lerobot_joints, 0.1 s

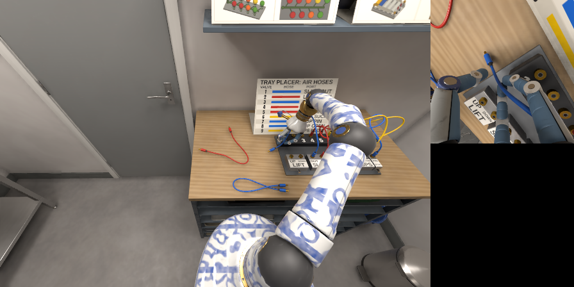R joints 43 64 40 58 -25 77 55, 593 -201 69, -9 24 -97, 39 -89 -25, 19, tips 0 -35 147, 8 4 147, -7 4 147. Torso joints 595. Base. Head 0 50. Camera 17 151 735, 64 0 -77, 0 -100 0
{"j1.pos": 42.9, "j2.pos": 64.0, "j3.pos": 40.0, "j4.pos": 57.6, "j5.pos": -24.6, "j6.pos": 76.9, "j7.pos": 55.0, "grip.pos": 13, "thumb_x.pos": 0.0, "thumb_y.pos": -35.3, "thumb_z.pos": 146.8, "index_x.pos": 7.7, "index_y.pos": 4.1, "index_z.pos": 147.2, "middle_x.pos": -7.3, "middle_y.pos": 4.2, "middle_z.pos": 147.2, "t1.pos": 594.9, "forward.pos": 0.0, "left.pos": 0.0, "turn_left.pos": 0.0, "pan.pos": 0.0, "tilt.pos": 50.0}

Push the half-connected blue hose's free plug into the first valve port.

{"j1.pos": 43.9, "j2.pos": 67.1, "j3.pos": 42.0, "j4.pos": 53.6, "j5.pos": -18.5, "j6.pos": 82.6, "j7.pos": 56.7, "grip.pos": 13, "thumb_x.pos": 0.0, "thumb_y.pos": -35.4, "thumb_z.pos": 146.8, "index_x.pos": 7.1, "index_y.pos": 3.9, "index_z.pos": 147.0, "middle_x.pos": -6.7, "middle_y.pos": 3.9, "middle_z.pos": 147.0, "t1.pos": 594.9, "forward.pos": 0.0, "left.pos": 0.0, "turn_left.pos": 0.0, "pan.pos": 0.0, "tilt.pos": 50.0}
